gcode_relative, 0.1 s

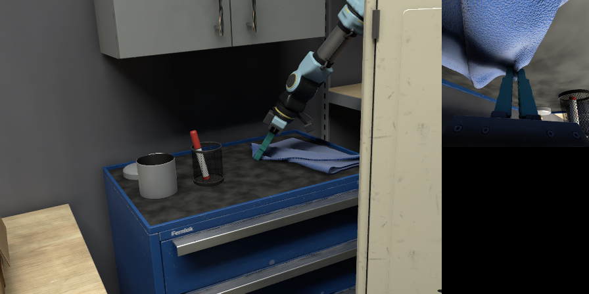R 711 -402 17, 53 5 -85, -10 99 -1, 8. Camera 339 890 471, 34 -89 -30, -94 -34 -6

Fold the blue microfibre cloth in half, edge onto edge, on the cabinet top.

G91 G1 X-0.9 Y-1.5 Z2.8 A0.0 B0.0 C0.0 S7.4
